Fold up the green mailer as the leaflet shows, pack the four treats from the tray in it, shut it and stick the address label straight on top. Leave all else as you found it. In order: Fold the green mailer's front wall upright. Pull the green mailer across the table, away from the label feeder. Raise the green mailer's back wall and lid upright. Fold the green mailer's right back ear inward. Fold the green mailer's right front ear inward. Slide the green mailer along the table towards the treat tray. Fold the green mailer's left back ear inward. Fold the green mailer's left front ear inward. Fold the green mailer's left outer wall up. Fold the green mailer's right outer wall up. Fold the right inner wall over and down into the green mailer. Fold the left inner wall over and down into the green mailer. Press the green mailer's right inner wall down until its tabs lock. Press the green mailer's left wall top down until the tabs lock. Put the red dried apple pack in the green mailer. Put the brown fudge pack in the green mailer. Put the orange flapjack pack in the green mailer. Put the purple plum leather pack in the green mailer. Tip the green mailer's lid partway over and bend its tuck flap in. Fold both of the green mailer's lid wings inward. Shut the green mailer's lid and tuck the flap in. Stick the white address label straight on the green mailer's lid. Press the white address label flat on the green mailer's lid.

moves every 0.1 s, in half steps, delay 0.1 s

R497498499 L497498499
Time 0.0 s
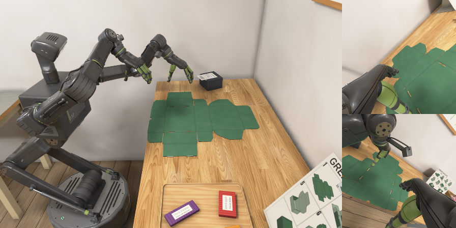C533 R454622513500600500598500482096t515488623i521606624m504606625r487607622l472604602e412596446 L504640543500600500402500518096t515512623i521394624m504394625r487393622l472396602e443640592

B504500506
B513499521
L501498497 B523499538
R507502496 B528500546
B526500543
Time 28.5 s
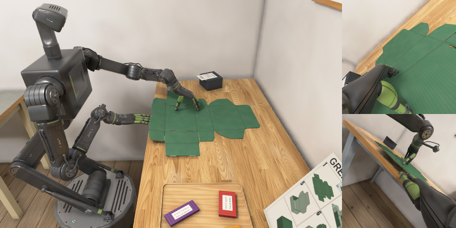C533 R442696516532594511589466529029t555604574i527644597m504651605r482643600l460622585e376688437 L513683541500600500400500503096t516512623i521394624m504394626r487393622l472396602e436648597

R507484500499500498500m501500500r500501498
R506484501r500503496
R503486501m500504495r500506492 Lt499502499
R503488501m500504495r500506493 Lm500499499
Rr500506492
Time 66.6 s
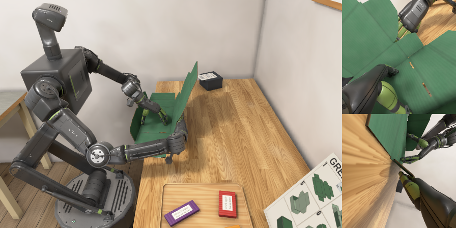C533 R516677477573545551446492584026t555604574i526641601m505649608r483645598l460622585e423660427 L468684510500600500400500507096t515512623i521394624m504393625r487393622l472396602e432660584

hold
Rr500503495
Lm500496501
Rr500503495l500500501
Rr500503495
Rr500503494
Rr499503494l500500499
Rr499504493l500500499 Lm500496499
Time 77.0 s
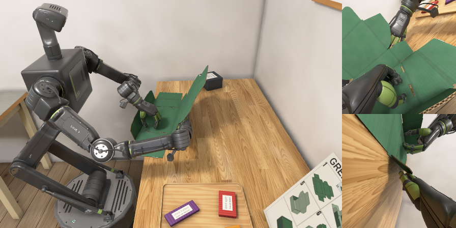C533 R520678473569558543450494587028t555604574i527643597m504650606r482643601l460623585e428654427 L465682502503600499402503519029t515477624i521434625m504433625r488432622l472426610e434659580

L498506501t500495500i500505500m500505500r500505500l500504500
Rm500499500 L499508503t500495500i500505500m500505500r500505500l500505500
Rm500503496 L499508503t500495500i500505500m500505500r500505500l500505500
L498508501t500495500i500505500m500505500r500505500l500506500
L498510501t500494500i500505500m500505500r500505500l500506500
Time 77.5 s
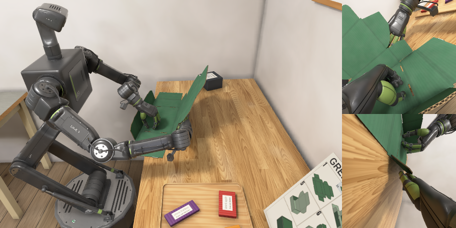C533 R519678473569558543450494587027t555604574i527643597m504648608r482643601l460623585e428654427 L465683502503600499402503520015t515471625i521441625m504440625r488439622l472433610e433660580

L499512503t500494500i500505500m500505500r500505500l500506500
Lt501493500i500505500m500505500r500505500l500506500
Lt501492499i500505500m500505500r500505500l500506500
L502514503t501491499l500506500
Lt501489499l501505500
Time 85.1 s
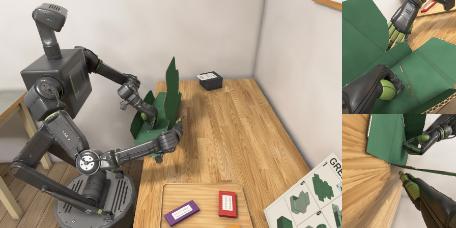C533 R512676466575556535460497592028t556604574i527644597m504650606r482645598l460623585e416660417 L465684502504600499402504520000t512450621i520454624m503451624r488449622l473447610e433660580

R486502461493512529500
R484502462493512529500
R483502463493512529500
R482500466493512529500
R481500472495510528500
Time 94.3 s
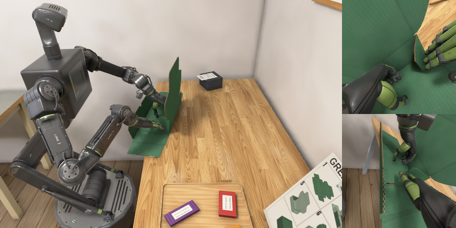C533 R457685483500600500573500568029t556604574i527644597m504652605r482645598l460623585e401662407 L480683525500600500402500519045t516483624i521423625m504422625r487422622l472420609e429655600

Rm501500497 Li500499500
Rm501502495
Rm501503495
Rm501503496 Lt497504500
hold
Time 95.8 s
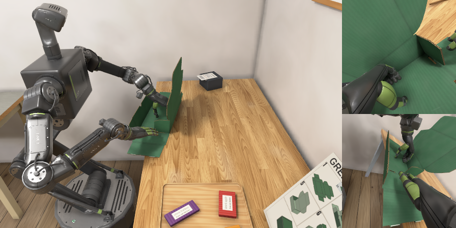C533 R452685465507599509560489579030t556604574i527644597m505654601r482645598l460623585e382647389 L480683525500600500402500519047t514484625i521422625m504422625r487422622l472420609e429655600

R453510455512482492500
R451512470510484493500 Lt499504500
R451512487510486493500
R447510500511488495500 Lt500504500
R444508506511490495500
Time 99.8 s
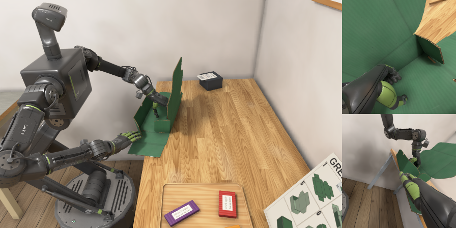C533 R436692465516594529544467583029t556604574i527644597m505653602r482645597l460623585e371628380 L479683525500600501402500519043t516481624i521423625m504423625r487422622l472420609e429655600

hold
R506490506497500502500
R514480507493498504500
R524474510489496505500
R532472512487496506500
R538474513487490506500 L499502503
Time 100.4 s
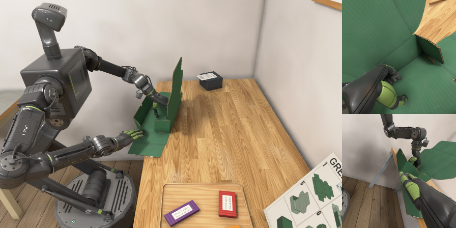C533 R439689466513596525544472585029t556604574i527644597m505653602r481645598l460623585e373631381 L479683525500600501402500519043t515481624i521423625m504423625r487422622l472420609e429655600

R541476514484484506500m499500500r501500500
R539480515484480506500m498500500
R537482516484480506500r501499501 L497502502
R532484519486478504500
R530484523488478503500m498502499
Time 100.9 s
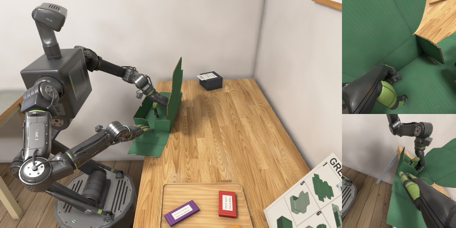C533 R449684469505599513532486594029t556604574i527644597m505652603r482645597l460623585e388643388 L479683525500600501402500519043t516481624i521423625m504423625r487422622l472420609e429655600

R527484525488480503500
R527486530487482502500m499502498
R527488533491486501500
R528490534493488500500m500501499
R522492529494490502500 Lt499502500
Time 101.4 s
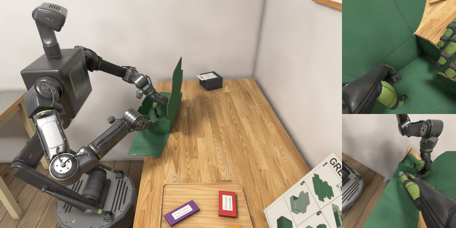C533 R457681476501600503515497599029t556604574i527644597m503652604r482645598l460623585e405648398 L479683525500600500402500519043t516481624i521423625m504423625r487422622l472420609e429655600

R516494523496494501500m501502497l500499501
R508496512m501502497
Ri499501499
Rm500502498l500500501
hold
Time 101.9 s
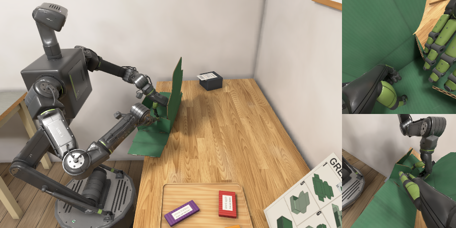C533 R461680480500600500510500600029t556604574i527643598m504652604r482645598l460622586e411649403 L479683525500600500402500519043t516481624i521423625m504423625r487422622l472420609e429655600

Ri500501498
R494496492m500502497l499501499 L495498503500502500500
R489496473500504500500l499502498 L493492504
R481496457500508500500i501500500m500500499 L493480504500502500500
R473496446500512500500i501500500m501499501 L495468503500504500500t500503500i500498500m500498500r500498500l500498500
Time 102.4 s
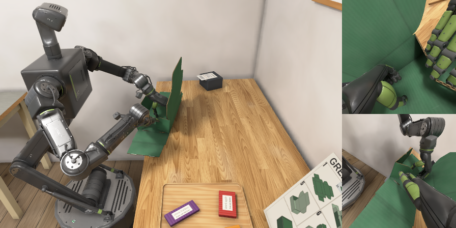C533 R460679477500600500511500599030t556604574i526644596m504655600r483645598l460623585e409648401 L479683526500600500402500519045t515483624i521423625m504422625r487422622l472420609e429655601

R468490442500516500500i500500501m502498503l500501499 L498462504500506500500t500504500i500496500m500497500r500497500l500497500
R463484445498520501500m503497503r499500500 L499458506500506500500t500503500i500498500m500498500r500498500l500498500
R461470456498526501500m502498503 L499456510500506500500t500506500i500494500m500494500r500494500l501496500
R461456464500528500500m500499500 L501454512500508500500t500502500i500498500m500498500r500498500l500498500
R473448482500530500500m499501499 L500454514500508500500t500508500i500492500m500492500r500492500l500493500
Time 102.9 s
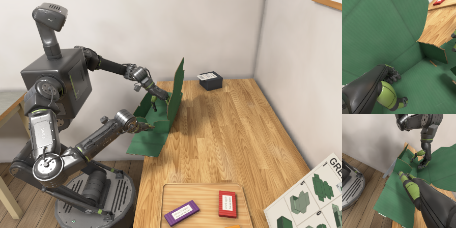C533 R452676463500600500528500596029t556604574i526644597m505653603r482645597l460624584e394640389 L478674527500600501403500524052t515487624i521420625m504419625r487419622l472417609e431651602

R488446503498530501500 L500456514500508500500t500502500i500498500m500499500r500499500l500496500
R497446528498530501500 L499460517500508500500t500510500i500491500m500491500r500491500l500492498
R501444548500532500500 L501462519500508500500t500502500i500498500m500498500r500498500l500499500
R501450559500532500500 L500466522500508500500t500510500i500490500m500490500r500490500l500493497
R501458562500530500500 L498468523500510500500t500503500i500498500m500498500r500498499l500497499
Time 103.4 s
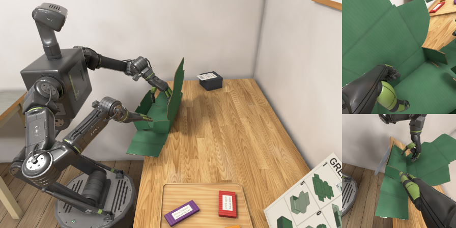C533 R449662466500600500554500584030t556604574i526644597m504654602r482645597l460624584e394635387 L479663531500600501405500531070t515496625i521410625m504411625r487410622l473409609e433645605

R504468563500526500500 L498472526499510498500t500511500i500491500m500490500r500490499l500491496
R506474563500524500500 L498476526499512498500t500504500i500496500m500497500r500497500l500496499
R512480564500522500500 L498478530500512500500t501510499i500492500m500489500r500489500l500492496
R516484567500522500500 L499480534500512500500t501503500i500496500m500496500r500496500l500497498
R515490558500518500500 L500484532500510500500t500507499i500493499m500492500r500493500l499494497
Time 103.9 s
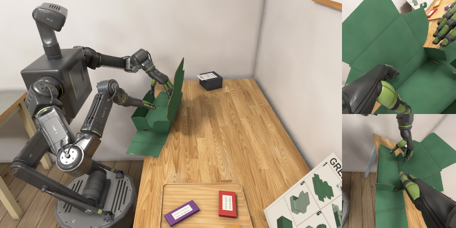C533 R450654482500600500573500569030t556604574i526644597m504654602r482645597l460624584e414640400 L479656537500600501409500541089t515505625i521401626m504402625r487401622l473401605e431641611

R512494543500512500500 L497490524500508500500r500496500
R507496524500506500500 L496494512
L497496502500502500500
hold
L499498498
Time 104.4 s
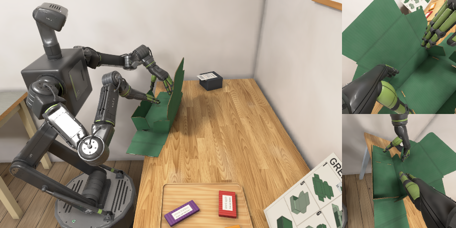C533 R453653492500600500579501561030t556604574i526644597m504654602r482645597l460624584e424641411 L479654543500600500411500546096t515512623i521396625m504394625r487393622l472395602e428640616

hold
hold
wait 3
B499498500
B494489500
R496498498 B486476500
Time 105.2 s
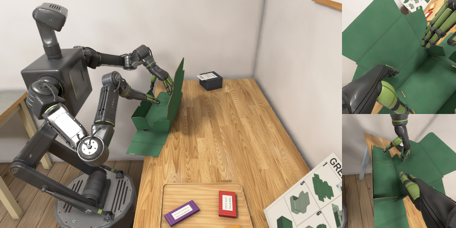C533 R453653492500600500579500561030t556604574i526644597m504654602r482645597l460624584e424641410 L479654543500600500411500546096t515512623i521396625m504394625r487393622l472395602e428640615

B479464500
B475459500
R494498492 B477461500
B483471500
B492486500
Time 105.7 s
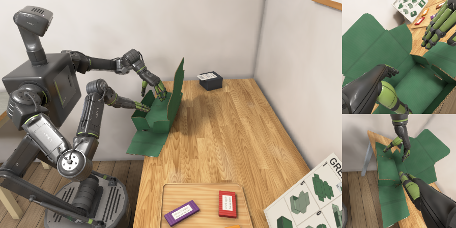C533 R441653473500600500579500561030t556604574i526644597m504654602r482645597l460624584e413641392 L467653524501600501411500547096t515512623i521396625m504394625r487393622l471395602e417640598

hold
hold
hold
hold
hold
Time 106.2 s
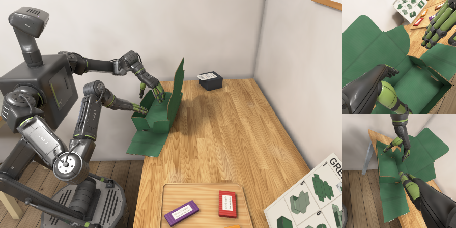C533 R441653472499600500579501561030t556604574i526644597m504654602r482645597l460624584e411641390 L466654523500600500411500546096t515512623i521396625m504394625r487393622l471395602e415640595

L495496496500500500500
hold
hold
R498496501 L498496501
R497484499e500486500 L497482499e500486500
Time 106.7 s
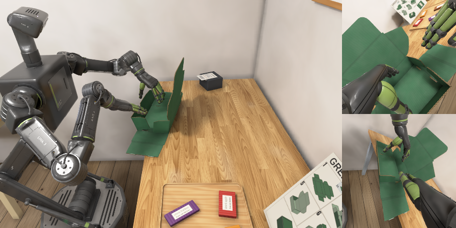C533 R440653471500600500579500561030t556604574i526644597m504654602r482645597l460624584e411641389 L466654522500600500411500546096t515512623i521396625m504394625r487393622l471395602e415640595

R497466499e500468500 L496464498e500468500
R497452499e500456500 L499452498e502456499
R497450499e501454502 L499452498e502454499
R498456501e500458500 L497456499e500458500
R498468501e497466499 L497468499e498466501
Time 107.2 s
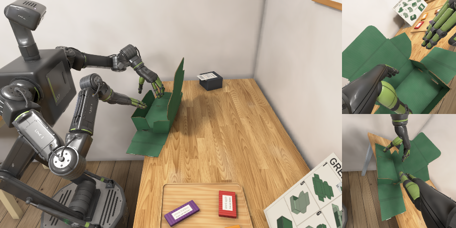C533 R440644471500600500579500561030t556604574i526644597m504654602r482645597l460624584e411633389 L466645522500600500411500546096t515512623i521396625m504394625r487393622l471395602e415632595

L498486501
hold
hold
hold
hold
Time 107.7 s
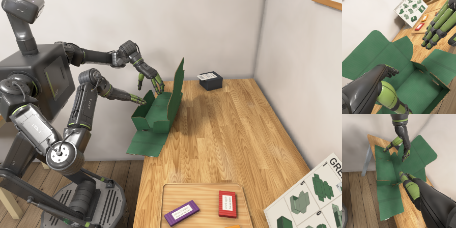C533 R440640471500600500579500561030t556604574i526644597m504654602r482645597l460624584e411628389 L466641522500600500411500546096t515512623i521396625m504394625r487393622l471395602e415627595

Ri500499500
Rt512490505i499494506m500497503r500499501
Rt523464523i498485515m500485513r501493507l501498502
Rt512435540i496471523m500470519r503484514l504494508
Rt476413545i496470520m500468517r504477518l508489512
Rt445417530m500469511r504475515l509487513
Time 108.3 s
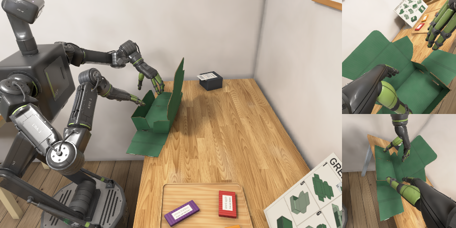C533 R440640471500600500579500561053t576560603i523623616m504632618r484634608l462621588e411628389 L466641522500600500411500546096t515512623i521396625m504394625r487393622l471395602e415627595

Rt447444511i498489505m500480505r502483509l508486511
Rt471471499r501486506
Rt491488497r501492503l502496503
Rt494496498l501498502
Rl501499501 Lt510493502i500494498m500498500
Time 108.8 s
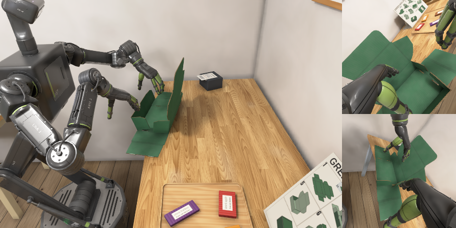C533 R440640471500600500579500561096t521488623i521607624m504607625r488608621l471606601e411628389 L466641522500600500411500546096t515512623i521396625m504394625r487393622l471395602e415627595

Rr500499500 Lt543467499i502483492m500489498r500495498l500499499
Lt560437483i504469481m500478495r498484493l497496497
Lt547414463i505469478m501465486r497475488l493489491
Lt502413452m501468483r496468479l490482484
Lt483443466m501477483l491485487
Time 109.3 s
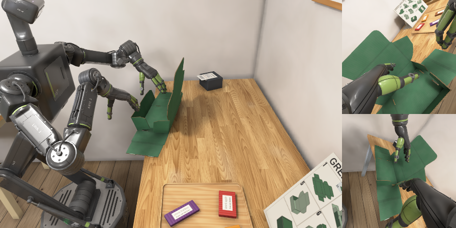C533 R440640471500600500579500561096t516488623i521606624m504606625r488607622l472604602e411628389 L466641522500600500411500546060t580440600i525366607m504364617r485373613l468391599e415627595

Lt480472483i501495494m500488488l494491490
Lt490490492i500497497r499497496l497497496
Lt494495497i500498498l499498497
L497498499t496498499i501495494r500500499l499498497
Lr500501500
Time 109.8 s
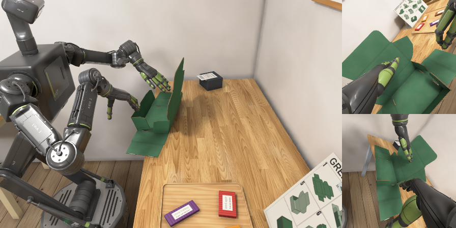C533 R440640471500600500579500561096t516488623i521606624m504606625r488607622l472604602e411628389 L466641522500600500411500546028t556396573i526360602m504346602r483358601l460379587e415627595

Lr500497496l500499499
hold
Li500500499
hold
Li499500500r499497496
Li500496495
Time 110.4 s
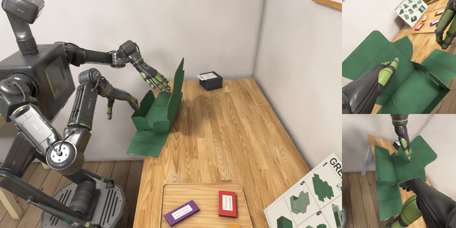C533 R440640471500600500579500561096t516488623i521606624m504606625r488607622l472604602e411628389 L466641522500600500411500546027t555396574i527361602m504346601r483358602l460377585e415627595

hold
hold
hold
hold
Lr500497496
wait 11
R498500516501508497500t500502501i500498501m500498500r500498500l500499501 L495500518500504500500
R500502532502516496500t499505502i500495502m500495500r500495500l500497502 L491504540500510500500
R500506550503522493500m500495500 L488508561500514500500
R498508562503528493500t500508502i500499500m500499500r500495500l500497502 L487508574500516500500
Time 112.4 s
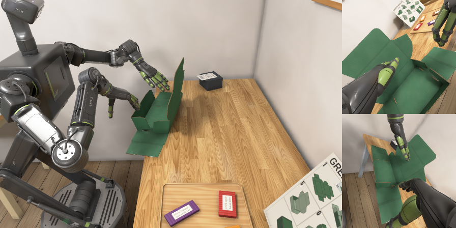C533 R440641475501600501584498555096t515490624i521603625m504603625r488603622l472602603e413629393 L464642527500600500414500550028t555396574i526360601m504346601r483358602l460377585e412627599

R499512566503530493500t500518503i500495502m500498501 L487508578500518500500
R500514565503530491500t500504500i500496500m500495500r500495500l500497502e538500578 L490508574500518500500
R500514565503530491500t500500499i500495500m500495500r500495500e541480571 L492506568500518500500
R502514564504530492500t500501498i500492499m500491499r500490500l501493503e542466573 L496504563500518500500
R502518564502532492500t500501500i500499500m500499500r500496500l500497501e538462578 L499502559500518500500
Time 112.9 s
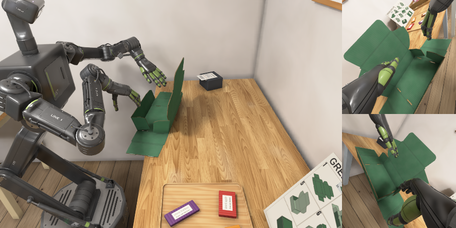C533 R441645493509600502595491530082t515499625i521596626m504598625r488596622l472597606e424630413 L462645547500600500423500564028t555396574i526360601m504346601r483358602l460377585e396623613

R503522565502532492500t500514501i500494501m500496500r500497500l500497501e534460586 L502500557500518500500
R504522567502530492500t500503500i500496500m500495500r500495500l500494501e527458590 L505500554500518500500
R505524564500530493500t500507499i500491499m500488500r500489500l500495501e519462593 L506502552500518500500
R504524560501532490500t500504499i500492499m500488500r500489500e512464593 L507500550500520500500
R501526552502530492500t500508499i500490500m500488500r500495500l499495499e502480585 L507502550500520500500
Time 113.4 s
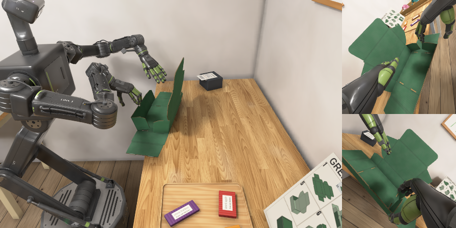C533 R443651511517599499599483501063t515509625i521586625m504587625r488585622l474584611e432619436 L463646562500600500435501576028t555396574i526359601m504346601r483358602l460377585e388618618

R503528544502526492500t500503500i500497500m500499500r500497500l499498498e496494573 L511506555501522502500
R506528534500522493500t501513498i500492499m500497499r500496500l499496498e492498560 L514508560501524502500
R507530524498516494500t500503500i500495500m500496500r500495500l499500499 L519514564500528500500
R506532520499512496500t500503500m500495500l500498500 L523522566502530499500
R509546511501508497500i500501501m500499501 L524532554502532499500
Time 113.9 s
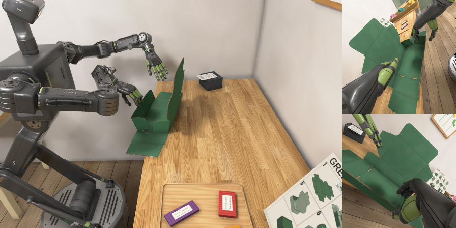C533 R445660521523597495595477481042t515519624i521576625m504578625r488577622l472580609e431617454 L468649579500600499455501589028t555396574i526359601m504346601r483358601l460377585e389619617

R513554501501506497500t500507500i500497500m499500500e483546504 L527536540502530499500
R513550494t500499500i500499500l500499500e482554495 L520534523502522499500
R510540493t500499500m500498500e483548492 L513526513502516499500
R504522495 L505512504
L500500500
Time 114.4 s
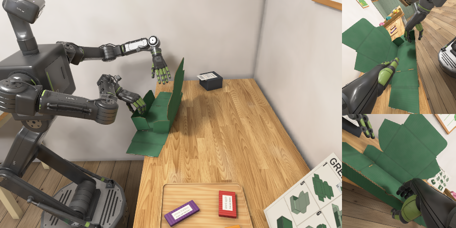C533 R448672522523597494594476477041t515519624i520574626m504576625r488576622l472578609e427628455 L473658587500600499475501597028t555396574i526359601m504346601r483358601l460377585e397622612

L497498499
hold
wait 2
L498496497
R498496497
L498496497
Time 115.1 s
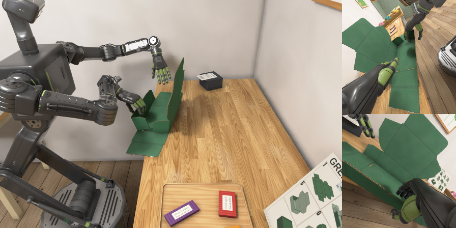C533 R448672522524597494594476477041t515519624i520575626m504575625r488576622l472578609e426629454 L473658587500600500474500597028t555396574i526359601m504346601r483358601l460377585e398622612

hold
hold
Rt500504500i501494500m500495500r500495500l500495500
hold
Rt500504500i500494500m500495500r500495500l500495500
Rt500504500i500494500m500495500r500495500l500495500
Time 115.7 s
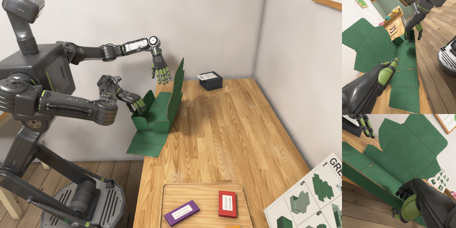C533 R448672521524597494594476477033t515522624i521569626m504571625r488572622l472573609e426629454 L473658587500600500474500597028t555396574i526359600m504346601r483358601l460377585e398622612

Rt500504500i500494500m500495500r500495500l500495500
Rt500504500i500494500m500495500r500495500l500495500
Rt500504500i500494500m500495500r500495500l500495500 Lr500501500
Rt500504500i500494500m500495500r500495500l500495500 Lr500497496
Rt500504500i500494500m500495500r500495500l500495500
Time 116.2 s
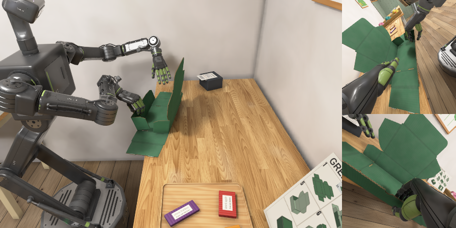C533 R448672521524597494594476477020t515527624i521561626m504564626r488565622l472566609e426629454 L473658587500600500474500597028t555396574i526359600m504346601r483360603l460377585e398622612

Rt500505500i500494500m500494500r500495500l500495500
Rt500505500i500494500m500494500r500495500l500495500
Rt499505500i500494500m500494500r500495500l501495500
Rt499505500m500494500r500495500l501495500
Rt500505500m500494500r500495500l500495500
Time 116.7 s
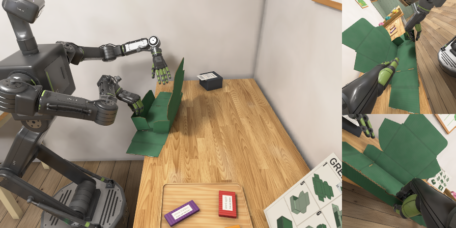C533 R448672522524597494594476477005t515534624i521553626m504555626r488557622l472558609e426629454 L473658587500600500474500597028t555396574i526359600m504346601r483358601l460377585e398622612

Rt500505500r500495500l500495500
Rt500502499i500496498m500499499r500493500l500494500
Rt501507497i499493497m500498498r500494500l500494500
Rt501512496i499491497m500497498 Li500500499
Rt502516494i499491497m500497498r500498499
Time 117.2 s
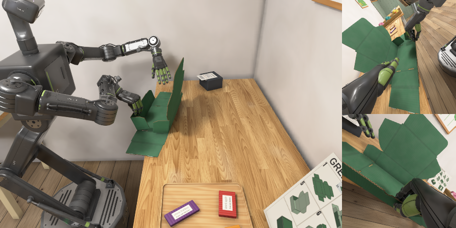C533 R448672522524597494594476477000t515536624i521550625m504551625r488550623l472550609e426629454 L473658587500600500474500597028t555396574i526359600m504346601r483358601l460377585e398622612

Rr500497498 Li500500499
Li501496495
Rt501515495
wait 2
R498498489500498500500e499508491
R498498482500496500500 Li500497496
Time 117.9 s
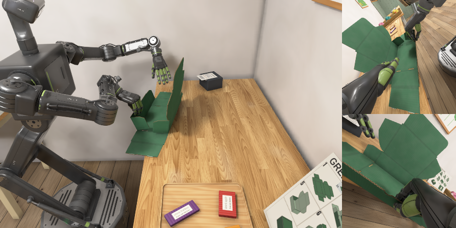C533 R448672522524597494594476478000t515536624i522549625m504550624r487549622l472549609e426629454 L473658587500600500474500597028t555396574i527360601m504346601r483358601l460377585e398622612

R500498471500496500500e497520471
R501498466500494500500 Lr500501500
R500498464500494500500 Lr499497496
R500498464500494500500
R500498464500494500500e508486461
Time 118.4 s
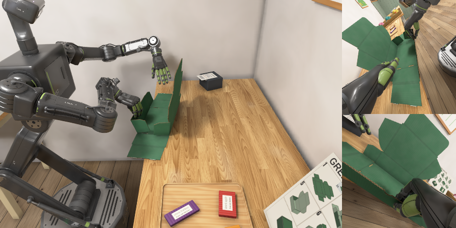C533 R448672515524597495595476482000t515536624i522549625m504550624r487549622l472549609e426632446 L473658587500600500474500597028t555396574i526360601m504346601r483360603l460377585e398622612

R500498464500494500500
R500498461500494500500 Lr500497496
R500498461500494500500
R500498464500494500500e503490462
R500498464500494500500
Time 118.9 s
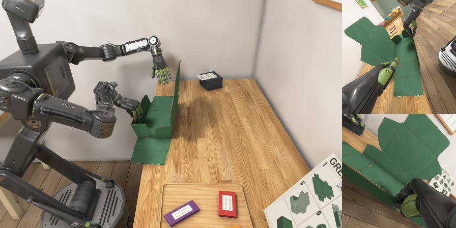C533 R449672505524597497596476488000t515536624i522549625m504550624r487549622l472549609e428630434 L473658587500600500474500597028t555396574i526360601m504346601r483358601l460377585e398622612

R500498464500494500500
R500498464500494500500
R500498464500494500500
R502498463500496500500
R500498464500494500500
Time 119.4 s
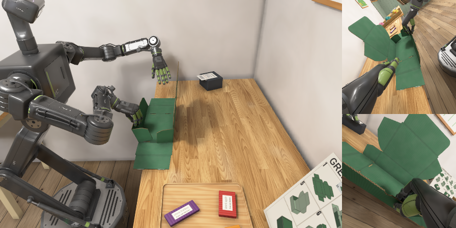C533 R449672496524597498597476494000t515536624i522549625m504550624r487549622l472549609e427628423 L473658587500600500474500597028t555396574i526360601m504346601r483358601l460377585e398622612

R500496464500494500500i499493498m500499500r501497498e495486460
R500496471502496499500
R499498481502498499500
R498498489
hold
